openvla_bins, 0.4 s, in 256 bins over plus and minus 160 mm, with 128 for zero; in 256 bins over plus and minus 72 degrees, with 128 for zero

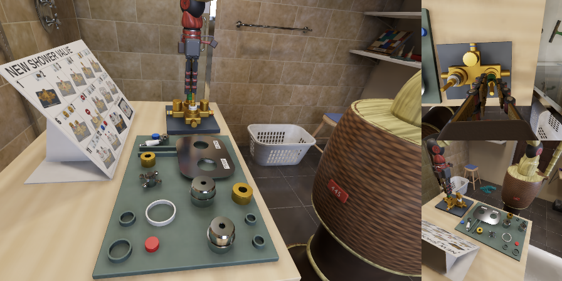R -81 -206 832, -8 85 52, -20 -52 83, 20. Camera 372, 8 -86 -51

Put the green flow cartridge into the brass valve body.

128 132 130 128 128 128 30
